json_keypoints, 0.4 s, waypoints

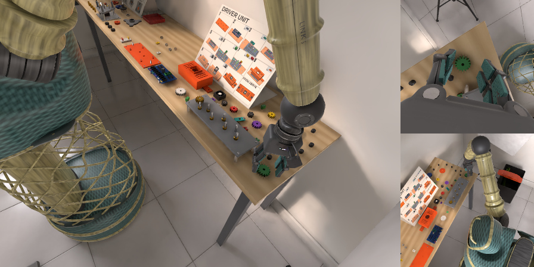R 511 -662 63, -1 0 -100, -70 72 0, 58. Base. Camera 128 -789 568, 42 50 -75, 81 -58 7
{"arm": {"points": [511.9, -661.5, 182.9, 538.3, -689.9, 62.8, 483.8, -633.9, 63.0]}, "base": [0.0, 0.0, 0.000]}

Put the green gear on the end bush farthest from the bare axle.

{"arm": {"points": [511.2, -667.3, 158.5, 534.8, -700.5, 38.6, 487.1, -634.9, 38.5]}}
